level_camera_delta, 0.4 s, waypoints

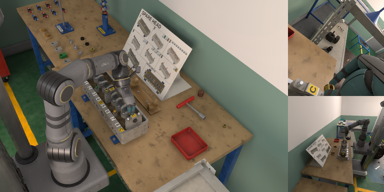R -39 911 803, 1 100 1, 31 1 -95, 2, tips 13 28 104, 14 49 105, 6 38 53. Base. Camera 1101, 1 72 70, 100 -2 0

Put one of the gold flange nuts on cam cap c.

R491517496499511501498t502511497i502490496m500500500 B500500500
